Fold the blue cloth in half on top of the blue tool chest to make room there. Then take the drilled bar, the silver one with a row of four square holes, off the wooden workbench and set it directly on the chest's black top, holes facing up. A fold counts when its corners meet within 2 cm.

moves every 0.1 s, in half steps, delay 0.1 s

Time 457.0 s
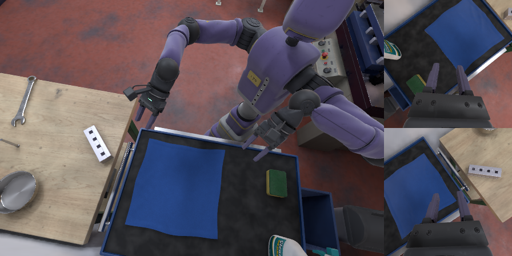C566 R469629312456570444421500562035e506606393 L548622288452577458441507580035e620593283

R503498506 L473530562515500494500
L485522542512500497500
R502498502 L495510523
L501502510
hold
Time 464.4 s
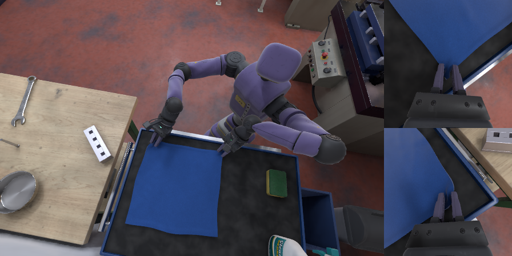C566 R472675311455569443422500562014e501657392 L541676302456584468440500580016e605615289

R508504497500500498493
R506504497
R505504495 L504502501500500500500
R507504495
R506504497500500500490
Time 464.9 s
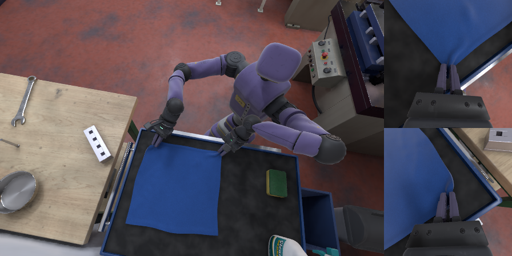C566 R473675310455569443422501562006e501657391 L541676302456584468441500580007e605615289

hold
hold
R506496499502500500500 L506494499
R510486497 L510484497500504500500
R517468492 L513468492500508500500
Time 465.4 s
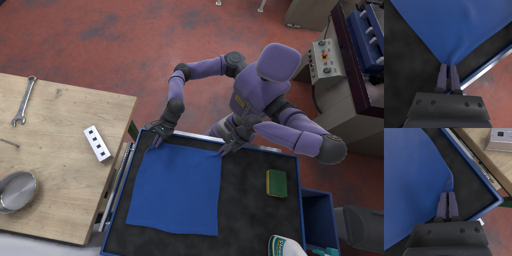C566 R474675310456569443421500562004e501656391 L542675302456584468441500581006e606615289

R523454489500498500500 L519454490500508498500
R527446489 L525446489498510500495
R531444488498498502500 L529444488498512500500
R538444485 L534444486500510500500
R542442485496498502500 L540444483500508500500
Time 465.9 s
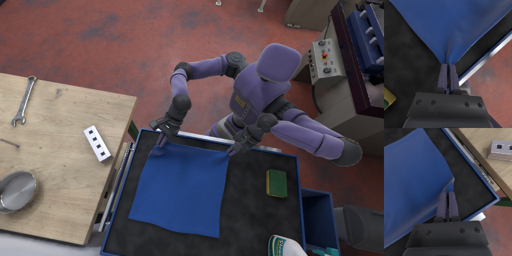C566 R481662306456569443421500561004e502650386 L548662299453584472449500586004e619618288

R546440484496498502500 L546444480498508500500
R550440482495498505500 L550444480498508500500
R550440480 L550444480498506500500
R544440482494498503500 L544442480498506500500
R531438488495498505500 L530436482
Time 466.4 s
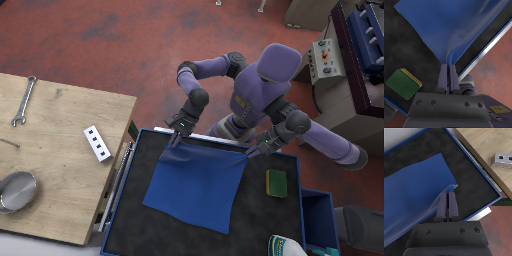C566 R494645300455566440420500560004e506641379 L561646293450583476456500590004e633627288

R517436494493500505500 L518432486500504500500
R506434497493500505500 L505434489498504500500
R500438498493498505500 L497440490e483470508
R500452500 L495452495498500502500
R502468500496500502500 L498468496
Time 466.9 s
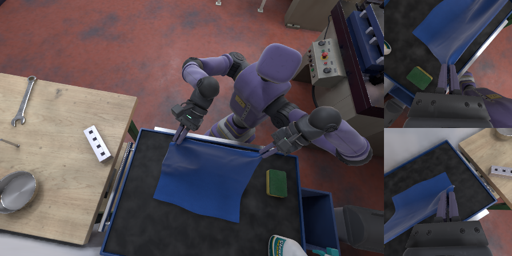C566 R497629298453560436419500559004e511632375 L564629288449583477459500591004e633623290

R502482502 L500484498498500500500
R500494504 L500494502
hold
hold
hold
